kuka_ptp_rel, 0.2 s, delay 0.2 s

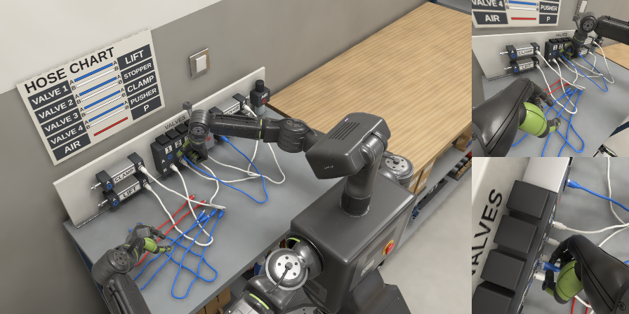R joints 88 -8 -77 36 68 -82 149, 667 66 93, 39 60 -69, -4 -74 -67, 3, tips 17 33 106, 18 57 109, 7 46 62, -10 43 55, -22 42 51. L joints 106 99 -96 109 131 -64 4, 362 344 184, -17 -65 -74, -97 26 0, 14, tips 15 -27 125, 15 -68 125, 6 -44 75, -10 -40 66, -21 -39 59. Torso joints 378. Base. Camera -284 616 1147, 55 -46 -70, -67 -74 -4

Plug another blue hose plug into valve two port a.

R: PTP_REL {A1 0.18, A2 -0.04, A3 0.12, A4 -0.26, A5 0.06, A6 -0.12, A7 -0.24}
R: GRIP(0.0)
R: SET_thumb({thumb_x 1.3, thumb_y 4.1, thumb_z -2.5})
R: SET_index({index_x 0.4, index_y -3.8, index_z -2.9})
R: SET_middle({middle_x 0.0, middle_y -1.0, middle_z 1.1})
L: PTP_REL {A1 -0.01, A2 -0.06, A3 -0.03, A4 -0.06, A5 0.01, A6 0.01, A7 -0.02}
L: GRIP(13.5)
